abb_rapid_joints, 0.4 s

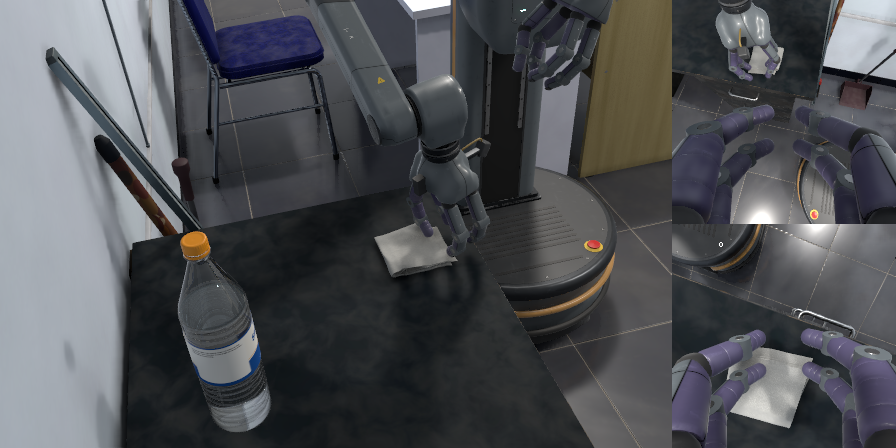R joints -35 127 11 94 -51 64 166, 574 -374 33, -7 10 -99, 93 36 -3, 39, tips 22 -29 176, 22 29 176, -22 31 177, -22 -32 176. L joints 98 32 -79 110 -80 66 -88, 447 -173 239, 12 -57 -82, -98 -20 0, 23, tips 22 21 176, 22 -21 176, -22 -21 176, -22 21 176. Torso joints 428. Camera 1479 -692 817, -78 11 -62, 21 97 -10
T_ROB_R: MoveAbsJ [-35.4,127.0,10.8,93.6,-51.1,64.4,166.4], vmax, fine, tool0;
T_ROB_R: g_MoveTo 39.4;
T_ROB_R: Set_thumb [21.9,-29.4,175.8];
T_ROB_R: Set_index [22.1,29.2,175.8];
T_ROB_R: Set_middle [-22.1,31.5,176.6];
T_ROB_R: Set_ring [-22.1,-32.0,176.5];
T_ROB_L: MoveAbsJ [98.0,31.7,-79.4,110.4,-79.6,65.9,-88.0], vmax, fine, tool0;
T_ROB_L: g_MoveTo 22.6;
T_ROB_L: Set_thumb [22.1,21.0,175.6];
T_ROB_L: Set_index [22.1,-20.8,175.6];
T_ROB_L: Set_middle [-22.1,-20.9,175.9];
T_ROB_L: Set_ring [-22.1,20.6,176.1];
Set_torso [427.7];

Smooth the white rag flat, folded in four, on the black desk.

T_ROB_R: MoveAbsJ [-26.0,123.4,6.3,98.6,-54.0,67.8,167.9], vmax, fine, tool0;
T_ROB_R: g_MoveTo 39.5;
T_ROB_R: Set_thumb [21.9,-29.5,175.7];
T_ROB_R: Set_index [22.1,29.3,175.7];
T_ROB_R: Set_middle [-22.1,30.3,175.6];
T_ROB_R: Set_ring [-22.1,-30.6,176.4];
T_ROB_L: MoveAbsJ [98.0,31.7,-79.5,110.4,-79.7,65.8,-88.0], vmax, fine, tool0;
T_ROB_L: g_MoveTo 22.5;
T_ROB_L: Set_index [22.1,-20.9,175.5];
T_ROB_L: Set_middle [-22.1,-20.9,176.0];
T_ROB_L: Set_ring [-22.1,20.5,176.2];
